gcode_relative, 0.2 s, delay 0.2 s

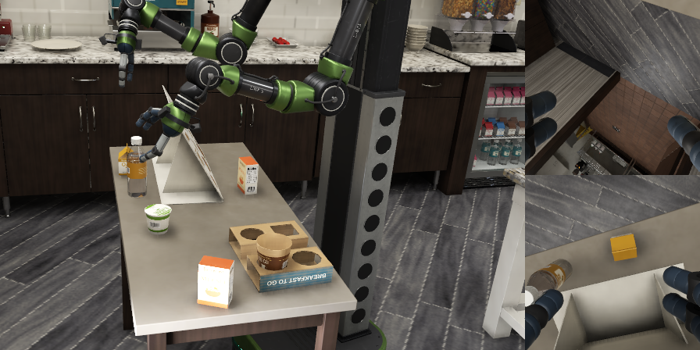R 566 -359 326, 9 0 -100, -41 -91 -4, 79, tips 0 -48 146, 12 48 147, -12 47 147. L 653 104 287, 47 -60 -64, 27 79 -55, 88, tips 0 53 145, 12 -52 147, -12 -52 147. Base. Camera 1110 1503 811, -46 -80 -38, -88 48 6

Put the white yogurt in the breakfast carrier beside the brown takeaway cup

T1 G91 G1 X0.0 Y-0.3 Z-0.1 A0.0 B0.0 C0.0 S78.8
T2 G91 G1 X-10.4 Y-9.9 Z-1.9 A10.2 B1.1 C-13.5 S88.1
